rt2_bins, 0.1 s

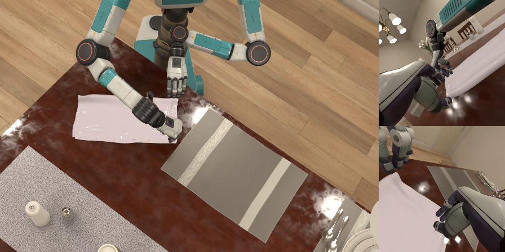R 563 -112 15, 0 -3 -100, 24 97 -2, 6, tips 12 25 122, 21 47 119, 4 44 122, -13 48 120, -28 50 106. L 406 -89 56, 48 -8 -87, -86 16 -49, 40, tips 15 -20 122, 21 -75 123, 4 -75 123, -13 -76 119, -28 -77 107. Camera 1191 -335 1557, -38 18 -91, 17 98 12

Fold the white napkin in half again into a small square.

0 128 126 134 128 128 128 240 128 127 128 128 130 129 128 131 128 128 130 128 129 131 128 128 127 130 131 130 121 132 127 131 129 128 126 128 128 125 128 128 124 128 128 125 127
